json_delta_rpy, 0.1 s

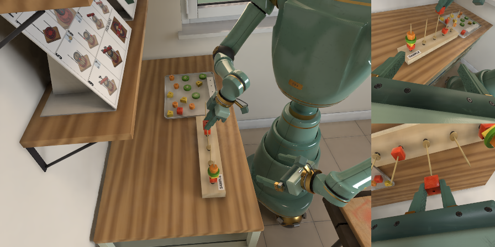R 496 -133 964, 37 -29 -88, 61 79 0, 27. L 486 162 972, 5 -89 -45, -100 -5 0, 110. Camera 986 400 1719, -41 -56 -72, -77 64 -6

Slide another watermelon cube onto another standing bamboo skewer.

{"right": {"position": {"x": 0.1, "y": 0.1, "z": -1.9}, "grip": 0.22}}
